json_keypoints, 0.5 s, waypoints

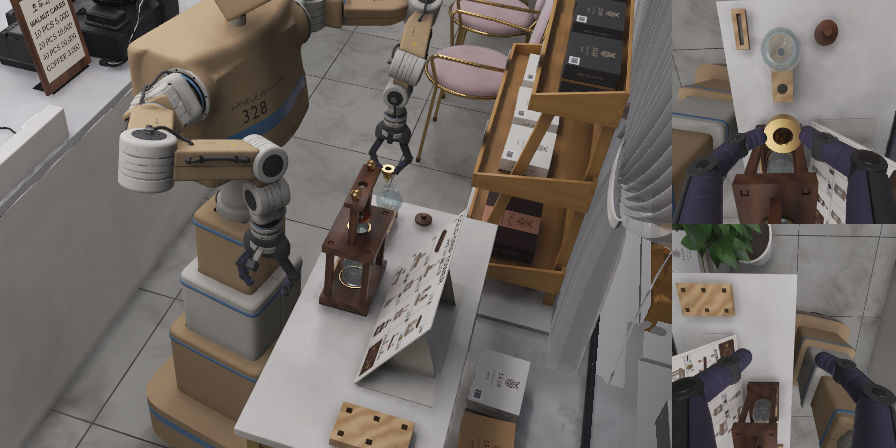R 322 -351 382, 0 0 -100, -98 -18 0, 59, tips 0 -39 146, 0 37 147. L 290 282 260, 0 -1 -100, 98 21 0, 28, tips 0 21 145, 0 -23 145. Base. Camera 915 -1233 1483, -34 67 -66, 87 49 5
{"right": {"points": [322.2, -351.5, 502.1, 360.8, -344.3, 381.9, 282.7, -358.5, 382.2], "thumb": [0.0, -38.6, 146.1], "index": [0.0, 37.5, 146.7]}, "left": {"points": [289.9, 283.3, 380.3, 313.8, 287.1, 260.3, 267.1, 277.1, 260.2], "thumb": [0.0, 21.5, 144.7], "index": [0.0, -22.8, 145.3]}, "base": [0.0, 0.0, 0.000]}

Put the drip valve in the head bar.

{"right": {"points": [322.3, -351.4, 502.2, 361.0, -344.1, 382.1, 282.7, -358.3, 382.3], "thumb": [0.0, -38.7, 146.1], "index": [0.0, 37.3, 146.7]}, "left": {"points": [294.0, 259.8, 506.4, 309.3, 262.6, 386.3, 277.3, 255.8, 386.5], "thumb": [0.0, -7.4, 130.7], "index": [0.0, 20.0, 121.3]}}
